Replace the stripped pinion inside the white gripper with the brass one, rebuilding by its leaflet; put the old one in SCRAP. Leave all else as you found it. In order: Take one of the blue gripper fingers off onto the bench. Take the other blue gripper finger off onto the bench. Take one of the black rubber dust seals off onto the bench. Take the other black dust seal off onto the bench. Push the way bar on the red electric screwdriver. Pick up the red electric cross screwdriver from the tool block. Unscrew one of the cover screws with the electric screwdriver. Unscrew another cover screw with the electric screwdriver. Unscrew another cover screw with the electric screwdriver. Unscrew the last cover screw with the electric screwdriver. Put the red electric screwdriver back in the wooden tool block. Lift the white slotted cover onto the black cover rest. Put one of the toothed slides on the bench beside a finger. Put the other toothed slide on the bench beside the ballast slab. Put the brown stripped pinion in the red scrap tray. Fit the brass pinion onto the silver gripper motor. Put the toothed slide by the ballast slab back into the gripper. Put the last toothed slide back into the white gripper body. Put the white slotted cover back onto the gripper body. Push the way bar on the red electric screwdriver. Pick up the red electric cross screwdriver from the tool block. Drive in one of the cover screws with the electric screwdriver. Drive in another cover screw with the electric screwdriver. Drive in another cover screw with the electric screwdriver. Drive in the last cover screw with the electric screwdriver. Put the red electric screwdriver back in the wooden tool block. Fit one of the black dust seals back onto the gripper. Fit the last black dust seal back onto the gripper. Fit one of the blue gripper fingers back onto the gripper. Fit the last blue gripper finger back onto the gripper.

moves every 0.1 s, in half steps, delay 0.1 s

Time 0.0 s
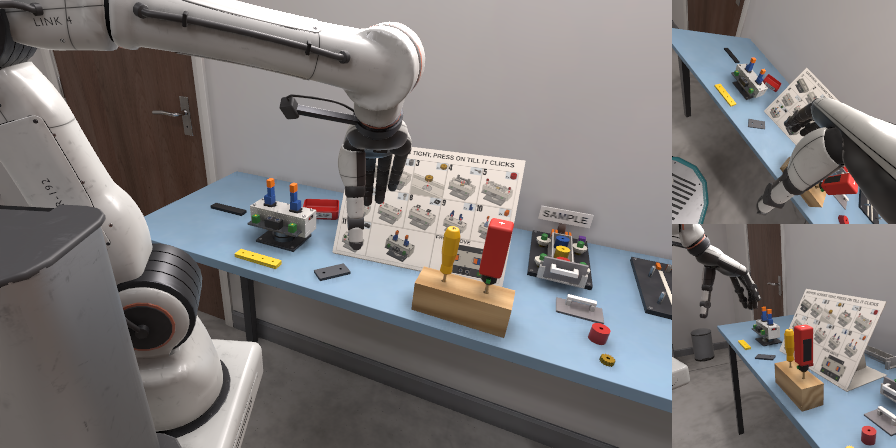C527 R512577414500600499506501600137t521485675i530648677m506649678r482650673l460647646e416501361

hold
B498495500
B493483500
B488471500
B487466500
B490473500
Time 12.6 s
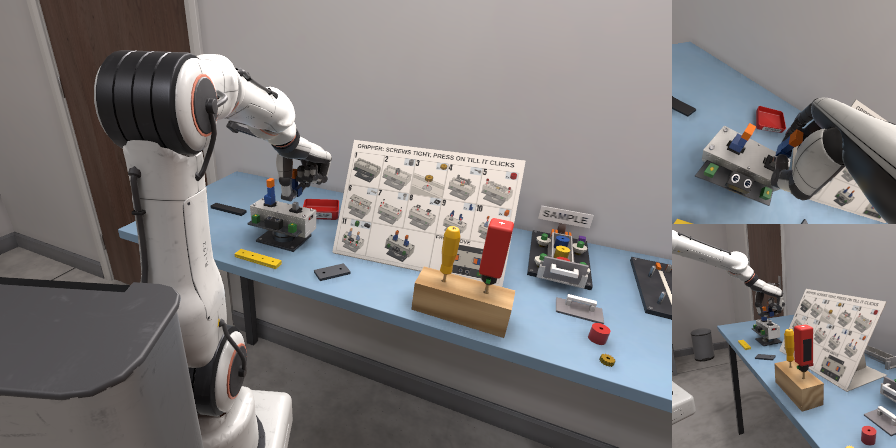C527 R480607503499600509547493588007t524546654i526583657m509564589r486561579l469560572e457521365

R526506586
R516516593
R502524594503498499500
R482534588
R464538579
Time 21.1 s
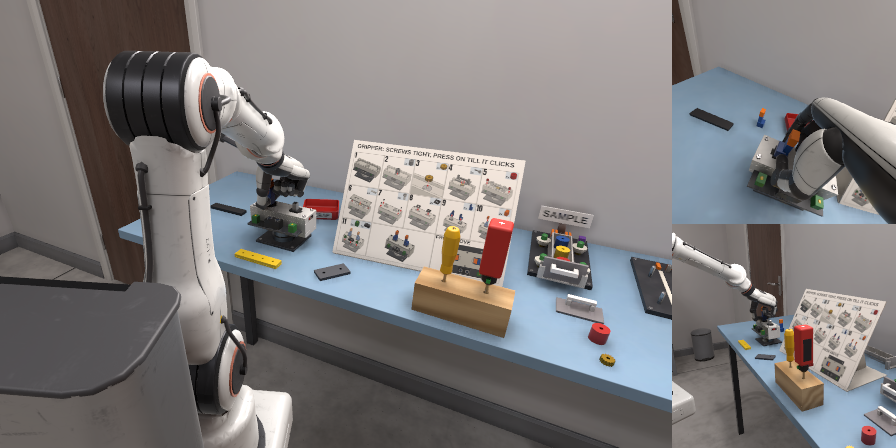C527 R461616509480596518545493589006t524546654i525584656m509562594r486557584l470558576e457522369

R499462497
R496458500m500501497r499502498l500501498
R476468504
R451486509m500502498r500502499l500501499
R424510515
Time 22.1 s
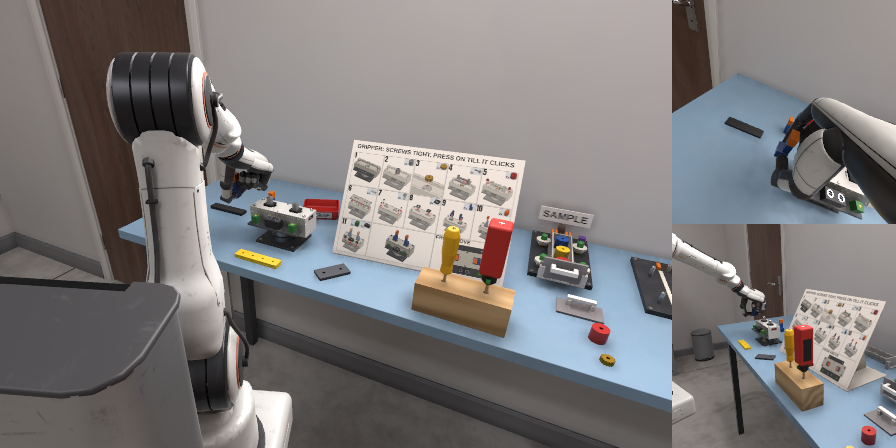C527 R435616514480597517545494589007t524546654i525583656m509564589r486561580l469560572e453523376

R430578512500502500500
R447582509
R469574504501500503500
R488560500
R501538498
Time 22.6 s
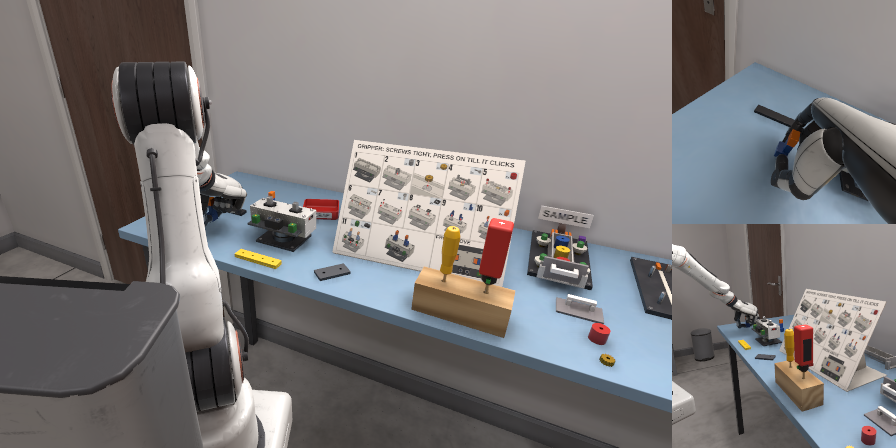C527 R418636518481597517546494589007t524546655i525583656m509564589r486561580l469560572e446527390

R504522498
hold
R502504497
hold
hold
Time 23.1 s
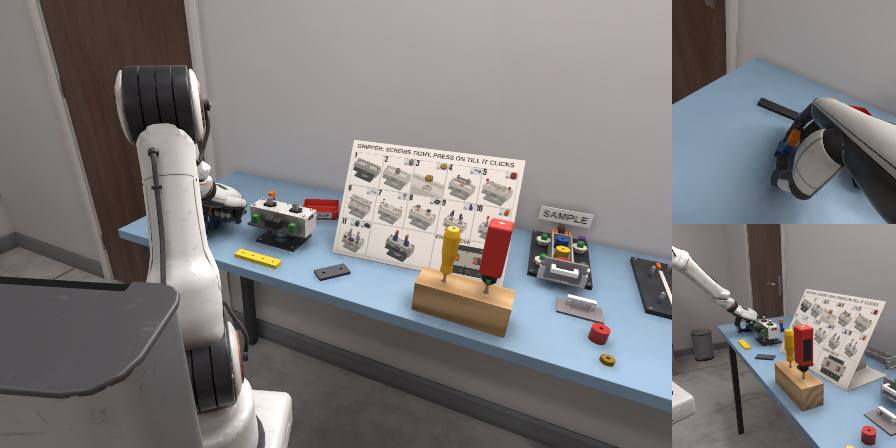C527 R417642518480596517546494589007t524546654i525584656m509564589r486561580l469560572e446528392

R504502498
R504500498
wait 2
Rt501506498i501495498
Rt501500500i500499500
Rt500499500i500501500
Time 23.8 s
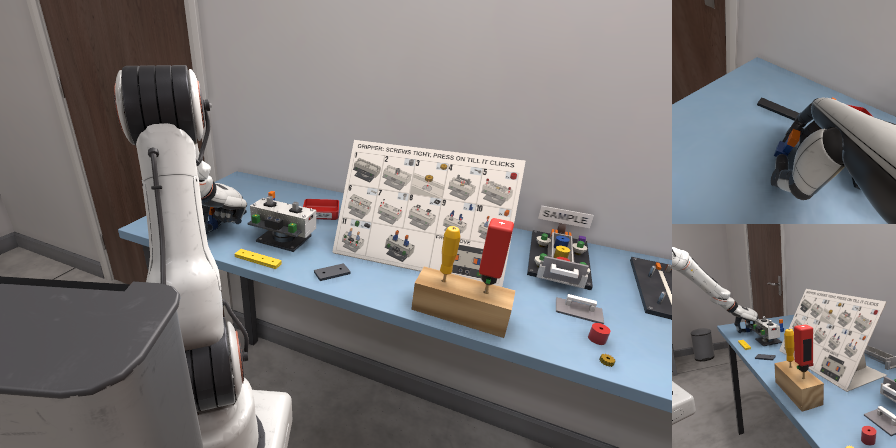C527 R417641518480596517546494589007t524546654i525584656m509564589r486561580l469560572e446528392

Rt500498500i500502500
Rt500498500i500502500
Rt500497500i500502500
Rt499491501i499510500m500499506r500497504l501497503
Rt499489501m500499508r500496505l500498504
Rt498490501i499507500m500499508r500498509l501497508
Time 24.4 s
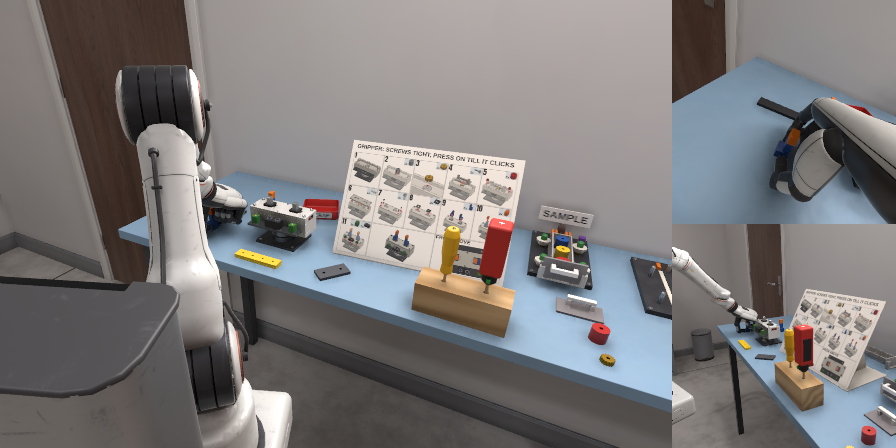C527 R418642518480596517546494589016t525540654i525592657m509563592r486559582l469558574e446528392

Rt498493501m500500509r500499506l500499505
Rt498495501m500500508
Rm499499506r500500503l501500502
Rr500500503l501500502
Rt499498502m500500501r500500503l501500502
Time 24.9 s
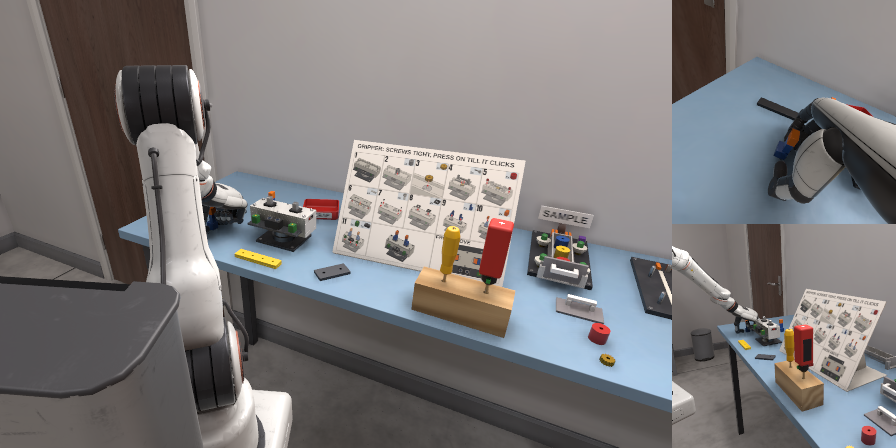C527 R418641518480596517546494589024t523533654i524596657m509562604r486557590l469556581e446528392

Rt499499502m500500501r500500503l500500502
R501488498t500502501i500501500l500500502
R501468498t500502501
R501440498t501503500l501499501
R501418498l501499501
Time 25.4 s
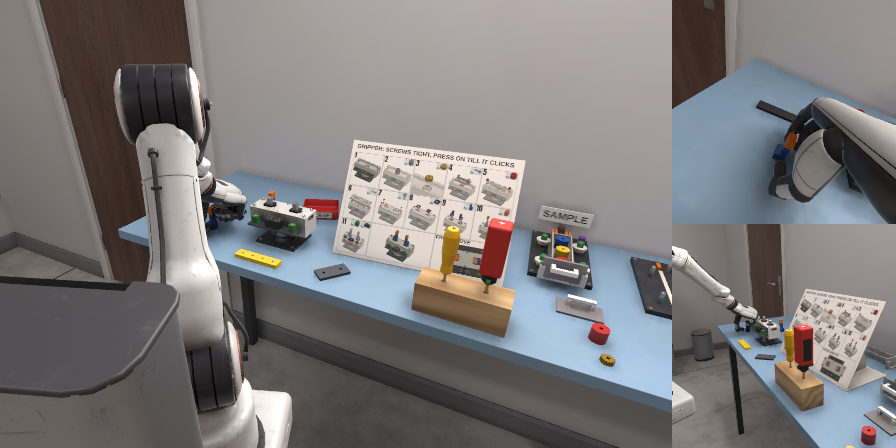C527 R418635518480596517546494588023t523535655i524597657m509562605r486557594l469556584e447527389

R508412495499500497500t500501499
R520414494499500494500
R544426490496498491500
R572438484495498490500
R593452481493500488500
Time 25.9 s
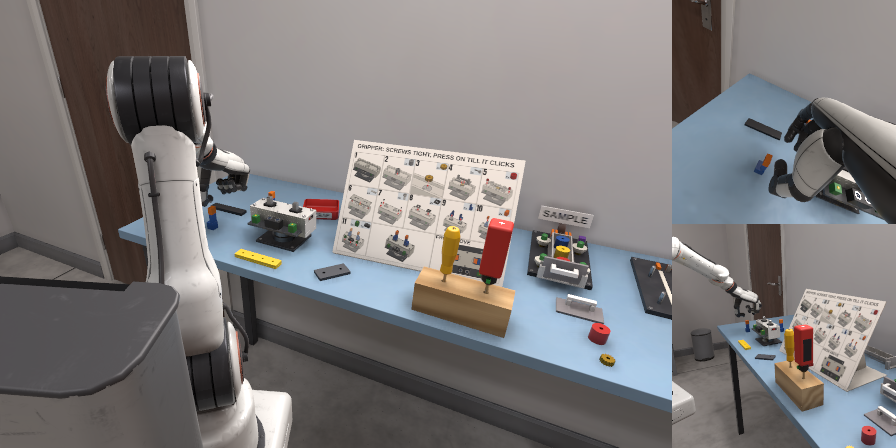C527 R427614516486598515545493589022t524536655i524597657m509562605r486557594l470555585e451523379

R601464479494500487500
R604474479493500486500
R605484477493500486500
R594494479494500487500
R570508483496500488500
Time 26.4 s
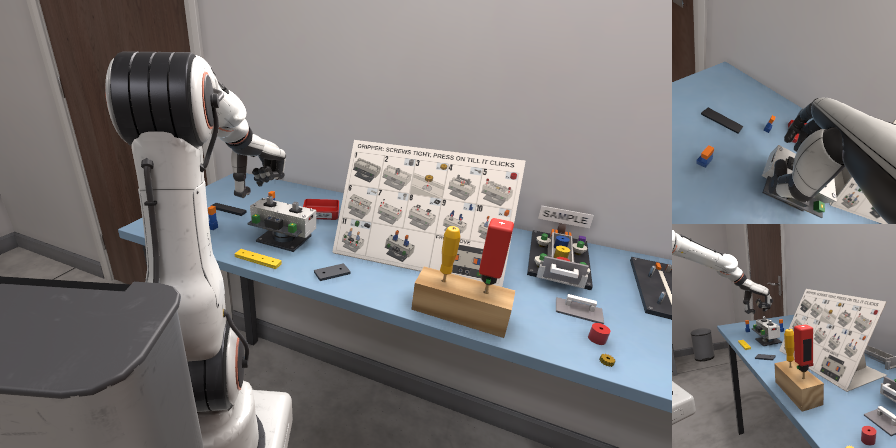C527 R452608511496599510544493589022t524536655i524597657m509562605r486557594l470555585e454522373

R541510491
hold
R503500499
hold
hold
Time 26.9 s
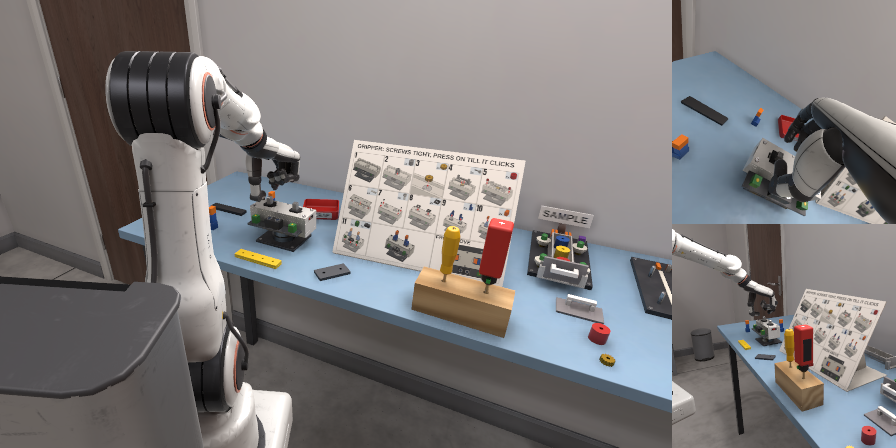C527 R460610509500600508544492590022t524536655i524597657m509562605r486557594l470555585e455522372

R501512498
R501526498
R500534500
R500530500
R501522498
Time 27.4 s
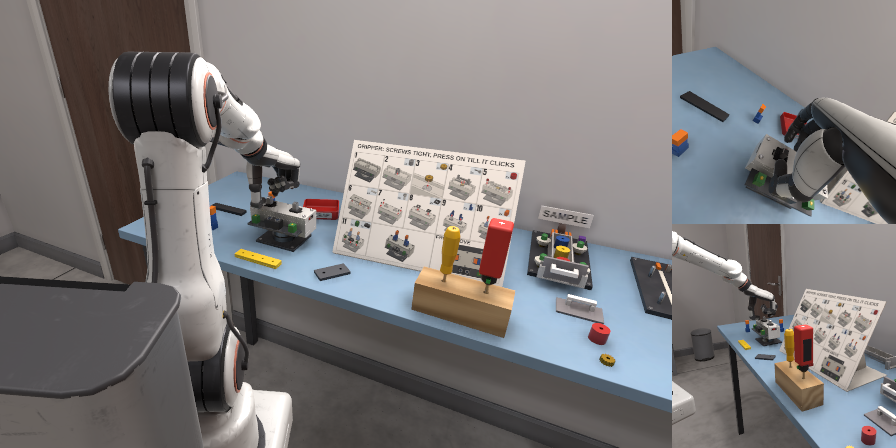C527 R460616509500600508544492590022t524536655i524597657m509562605r486557594l470555585e455522374

R501512498
R501504498
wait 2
R501502498t501500501
R501500498
hold
R501500498501500498500
hold
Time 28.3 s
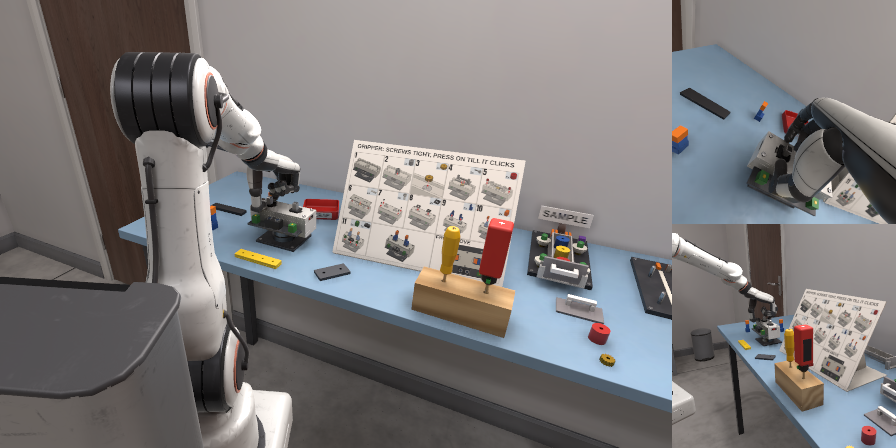C527 R460618509500600508544492590021t524537654i524597657m509562605r486557594l470555585e455522374

Rt501500502
Rt500503501i500497500
Rt500505500i500495500
Ri500495500
Ri500495500
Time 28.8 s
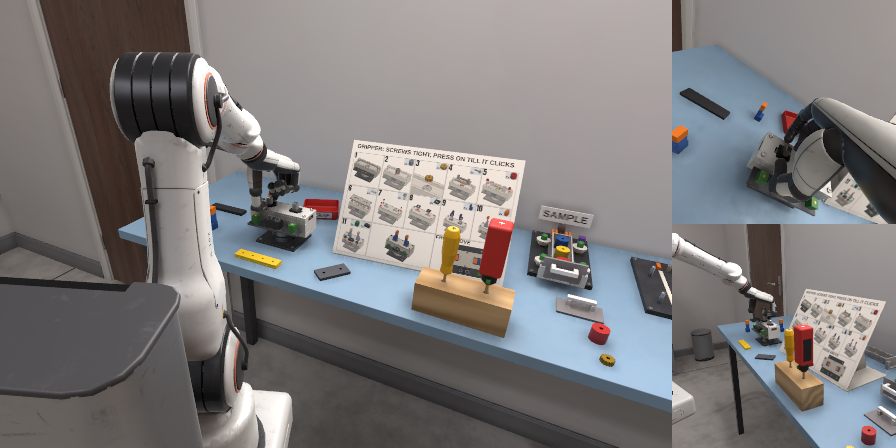C527 R460618509501600509544492590018t524539655i524594657m509562605r486557594l470555585e455522374

Ri500495500
Rt501501501i501495500
Rt500502501i501494500
Rt500503500i501494499
Rt500504500i500494500
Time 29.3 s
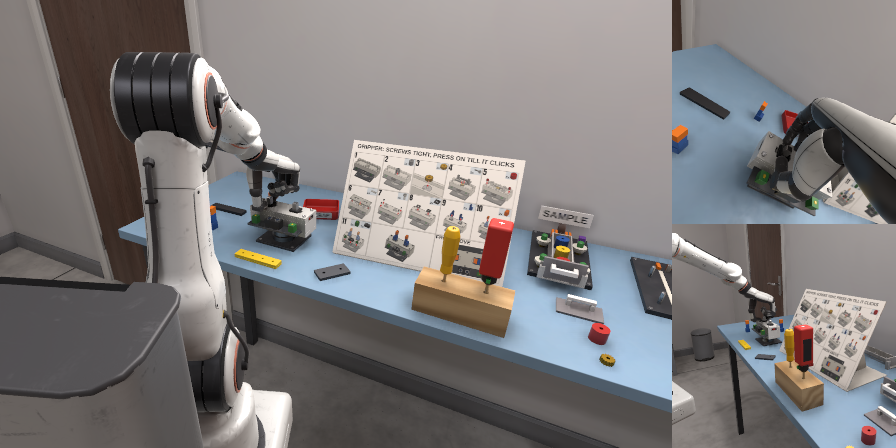C527 R460618509501600509544492590011t524542655i525588657m509561605r486557594l470555585e455522374

Rt500501500i500499500
Rt500501499i500498498m500500499r500500499l500500499
Rt501503498i501496497m500500496r500500496l500501497
Rm500500495l501500496
Ri501495498m500500495r500500496l501501496
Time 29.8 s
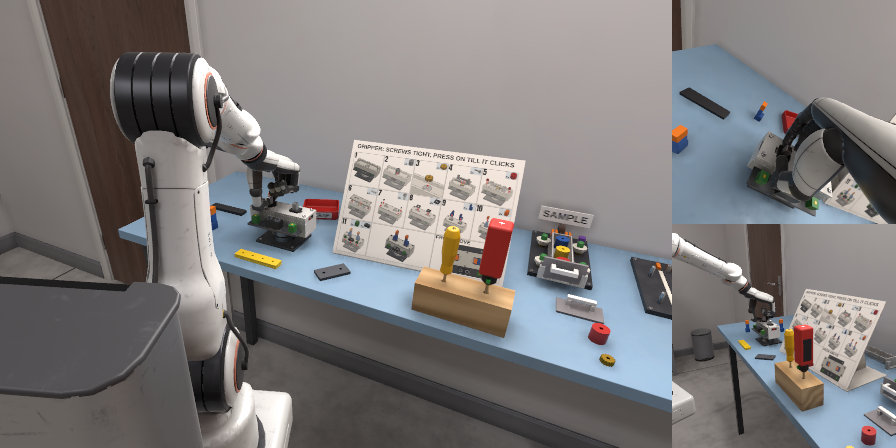C527 R460618509501600509544492590009t524544654i525585656m509561602r486557591l470556582e455522374

Rt500504499m500500496r500500496l501501496
Rt500505499i500494498m500500496r500500496
Ri501494498m500500496r500501496l500501497
R501498498t501506498i501493497m500500496r500501496l500501497
R501492498m500500496r500501496l500501497
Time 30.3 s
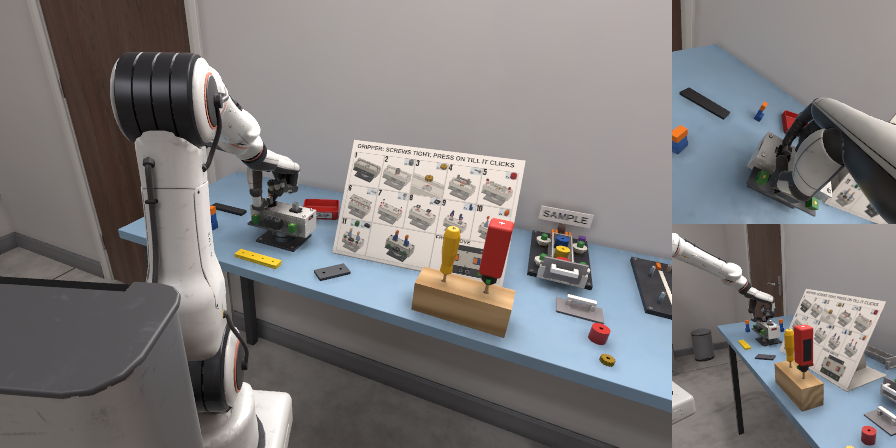C527 R460618509501600509544492590009t524544654i525585657m509562596r486558585l470557577e455522374

R501482498m500500496r499501496l500501497
R501472498
R501470498m500501497r499502498l500501498
R501470498
R497470498
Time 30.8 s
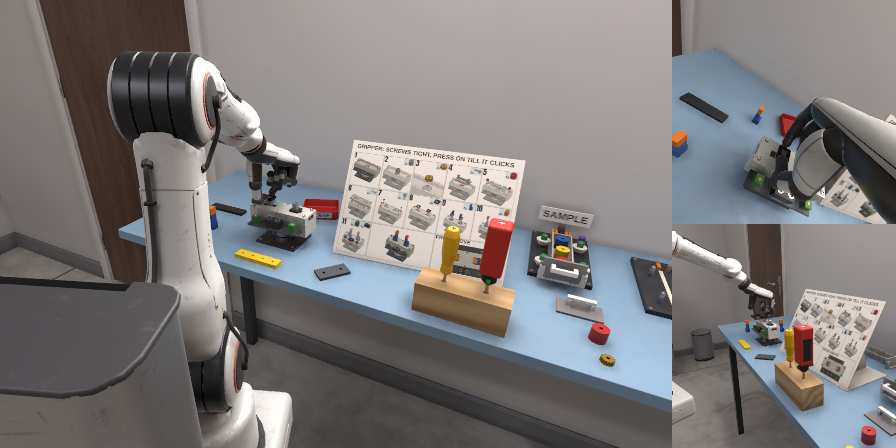C527 R460612509501600509544492590009t525544655i525585657m509562590r486559581l469559573e455522373

R480474490t500506498m500502499r500502498
R460484481
R437506472
R418522464
R413538461497500501500
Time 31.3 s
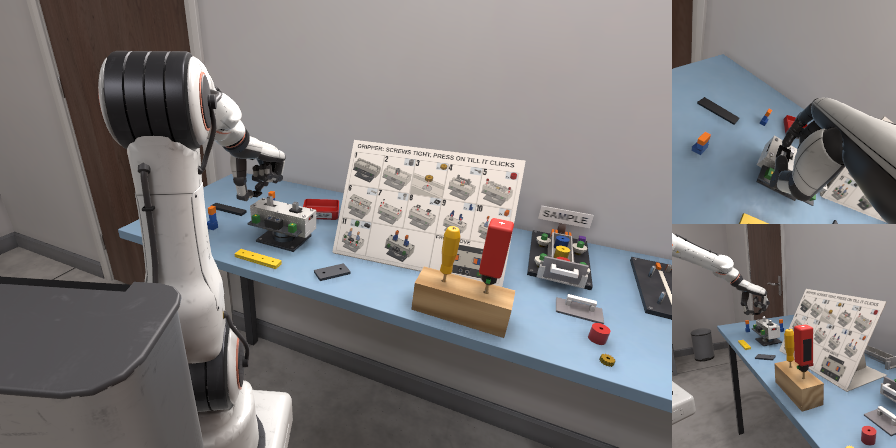C527 R449610505501600509544491589010t524543655i525585657m509564589r486561579l469559572e455522369

R415548462
R426564467
R437572472499500502500
R451584476
R468584484499500502500
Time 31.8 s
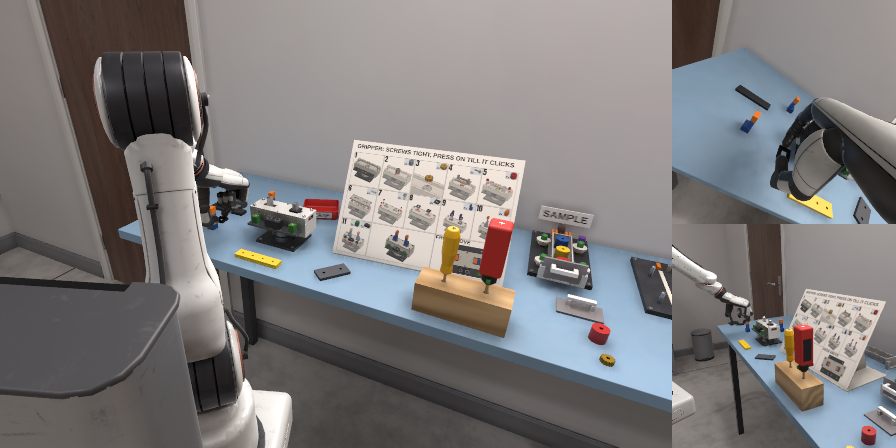C527 R429626496502600509544491589010t524543655i525585657m509564589r486561579l469559572e452522370

R482574491
R495552497
R502534497
R504518498
R501506498
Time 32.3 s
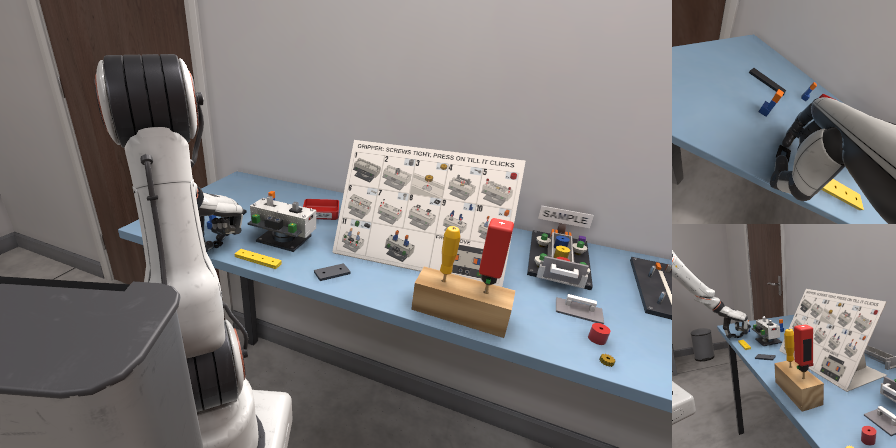C527 R425641495501600508544492589010t524543654i525585657m509564589r486561579l469559572e448523378

R501504498
hold
hold
R501502498
R501498498
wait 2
Rt500505498i501495498
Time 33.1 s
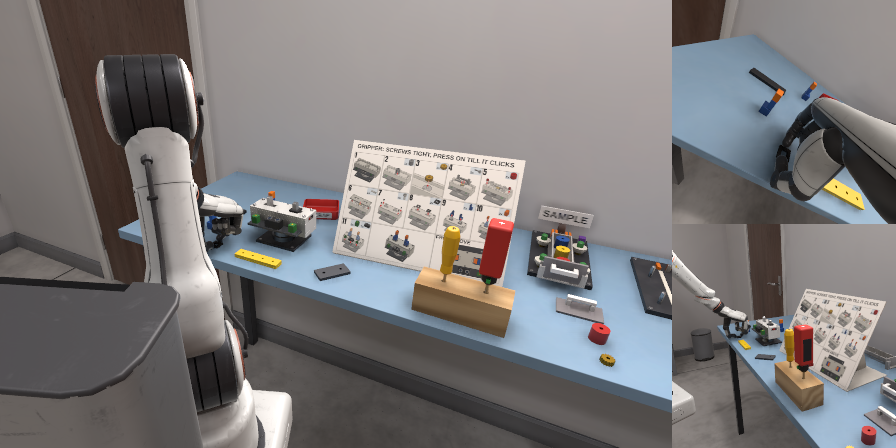C527 R425641495501600508544492589010t524543655i525585657m509564589r486561579l469559572e448523378

Rt500502499i500498499
Rt500499500i500501500
Rt500498500
Rt500497500i500502500
Rt500497500i500503500
Rt500494501i499508500m500499502r500499502l500499502
Rt499491503i498510500m500499508
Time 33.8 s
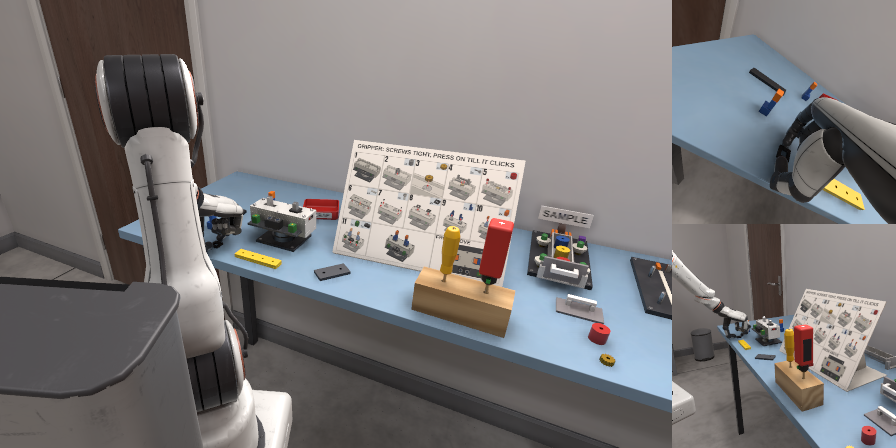C527 R425641495501600508544492589014t524541654i525587657m509564589r486561579l469559572e448523378

Rt499491502m500499508r500497508l501497507
Rm500500509r500498505l501498505
Rt500495500i500501500m500499508r500496506l502497505
Rt500497499m500499507r500497505l501499506
hold
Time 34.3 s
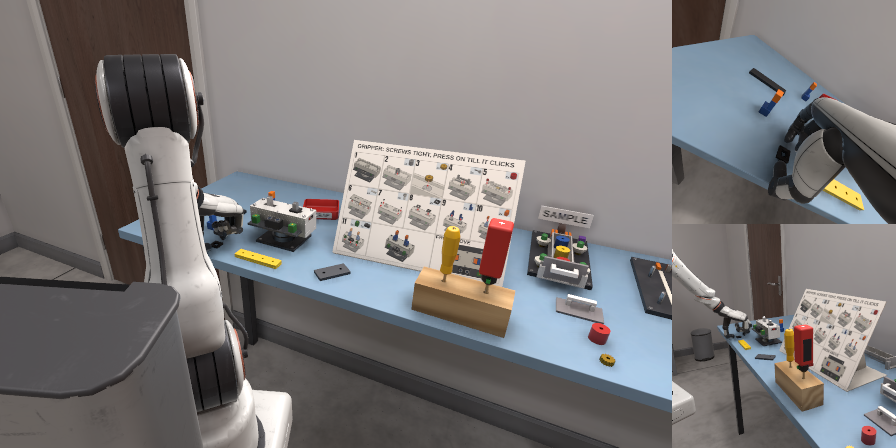C527 R425641495501600508544492589026t523533655i524597657m509562602r486557588l470555580e448523378

Rm500500502r500500503
Rt500499500r500501502
Rt500500501m500500501r500501502l500500501
Rt500501501r500501502
R501496498
R501480498t500502500
